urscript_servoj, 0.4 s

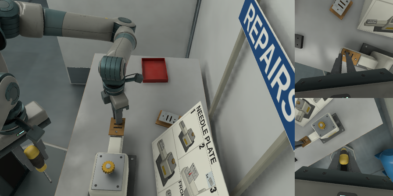R joints 98 36 -74 135 -70 100 -53, 397 -139 291, 0 0 -100, -42 -91 0, 29. L joints 68 37 -68 123 78 -106 122, 498 162 123, 1 1 -100, 67 -75 0, 15. Torso joints 667. Base. Camera 724 -343 870, -15 64 -75, 96 27 4
servoj([1.7179, 0.6341, -1.2886, 2.3625, -1.2242, 1.7410, -0.9281]) # right
rq_move(198) # right
servoj([1.1848, 0.6526, -1.1910, 2.1456, 1.3686, -1.8535, 2.1347]) # left
rq_move(225) # left
set_torso([0.667])
set_base([0.000, 0.000, 0.0000])

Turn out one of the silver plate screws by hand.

rq_move(255) # right
servoj([1.2287, 0.6650, -1.2487, 2.1453, 1.3834, -1.8093, 1.2271]) # left
set_base([0.000, 0.000, 0.0003])
